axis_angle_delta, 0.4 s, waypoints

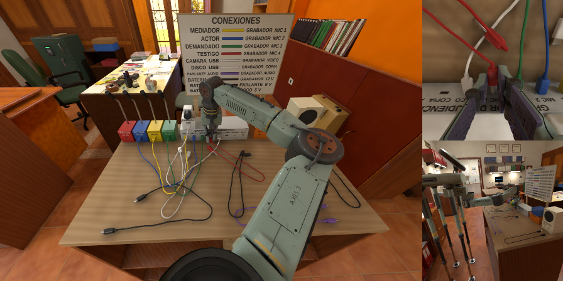R 787 2 48, 10 2 -99, -4 100 1, 14. Base. Head 0 41. Camera 240 0 504, 75 0 -66, 0 -100 0

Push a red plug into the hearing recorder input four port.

position: 0.1 0.0 -0.1; rotation: -0.16 -0.52 -0.84 0.1; gripper: 2.9
base: 0.0 0.0 0.0
